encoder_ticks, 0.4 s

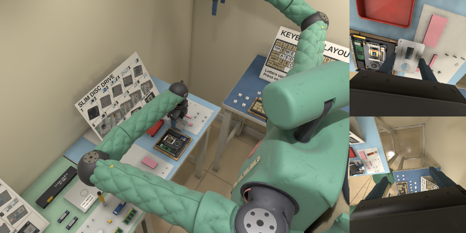R joints -27 87 54 105 95 -116 14, 543 -718 1226, 0 0 -100, 0 -100 0, 110. L joints 80 3 -98 104 -103 84 -84, 541 -264 850, 1 1 -100, -12 -99 -1, 61. Torso joints 672. Camera 174 535 1978, 27 -57 -78, -90 -44 0
1740,3043,2661,3242,3124,726,2210,110,2959,2081,930,3231,881,3005,1091,61,672

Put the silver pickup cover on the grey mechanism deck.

1740,3042,2661,3242,3123,726,2209,110,2956,2158,922,3324,866,3007,1108,58,672
